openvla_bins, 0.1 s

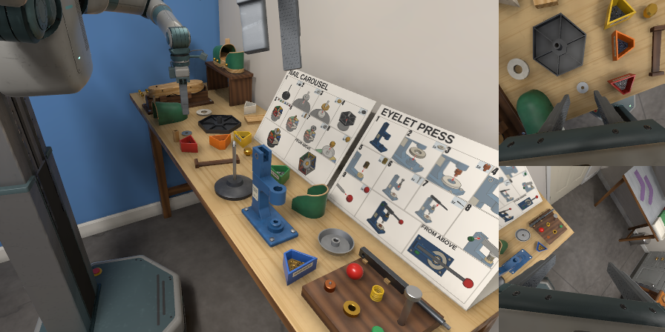R 32 -134 382, 9 99 12, -38 15 -92, 128. L -250 -225 1267, -1 86 52, 24 50 -83, 60. Base. Camera 574, 1 -86 -52

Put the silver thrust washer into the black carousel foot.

128 128 128 128 128 128 255 128 136 133 128 128 128 119 128 128 128
